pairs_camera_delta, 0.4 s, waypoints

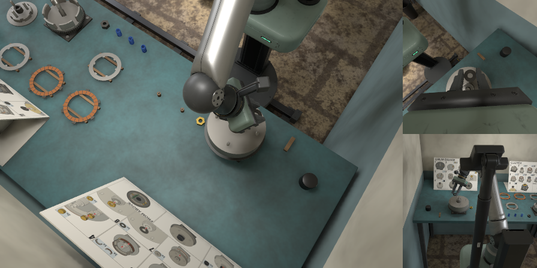R 136 -52 740, 59 11 80, 26 91 -32, 28. Camera 863, 0 -33 -94

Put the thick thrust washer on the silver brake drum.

position x=-24 y=-1 z=+8 rotation rx=+0.2 ry=+11.8 rz=+22.6 grip=-28
